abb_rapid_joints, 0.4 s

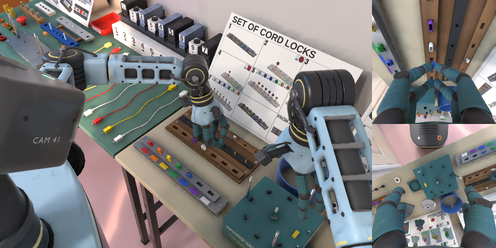R joints 89 1 -73 72 -96 106 161, 471 56 249, 0 0 -100, 0 100 0, 112, tips 19 -66 131, 19 66 131, -19 66 131, -19 -66 131. L joints 27 72 -36 103 -94 72 42, 460 332 71, 14 -30 -94, 93 38 2, 1, tips 18 7 130, 19 -10 130, -19 -6 131, -19 6 131. Torso joints 680. Base. Camera 158 -196 791, 26 63 -73, 92 -40 -2
T_ROB_R: MoveAbsJ [89.0,0.9,-73.2,72.5,-96.2,105.7,160.6], vmax, fine, tool0;
T_ROB_R: g_MoveTo 111.7;
T_ROB_R: Set_thumb [18.6,-65.8,131.2];
T_ROB_R: Set_index [18.6,65.7,131.2];
T_ROB_R: Set_middle [-18.6,65.7,131.2];
T_ROB_R: Set_ring [-18.6,-65.7,131.2];
T_ROB_L: MoveAbsJ [27.0,71.6,-35.7,102.8,-94.1,72.2,42.4], vmax, fine, tool0;
T_ROB_L: g_MoveTo 0.9;
T_ROB_L: Set_thumb [18.4,7.2,130.3];
T_ROB_L: Set_index [18.6,-9.9,130.1];
T_ROB_L: Set_middle [-18.6,-5.8,130.9];
T_ROB_L: Set_ring [-18.6,5.9,131.0];
Set_torso [679.8];
Set_base [0.0,0.0,0.0];

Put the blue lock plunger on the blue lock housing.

T_ROB_R: MoveAbsJ [89.0,0.8,-73.2,72.3,-96.3,105.7,160.5], vmax, fine, tool0;
T_ROB_L: MoveAbsJ [15.8,87.0,-36.7,126.3,-94.2,57.8,57.0], vmax, fine, tool0;
T_ROB_L: g_MoveTo 0.0;
T_ROB_L: Set_thumb [18.4,2.1,128.2];
T_ROB_L: Set_index [18.6,-2.2,127.0];
T_ROB_L: Set_middle [-18.6,3.2,126.8];
T_ROB_L: Set_ring [-18.6,-3.9,126.9];
Set_base [-0.1,0.0,0.0];
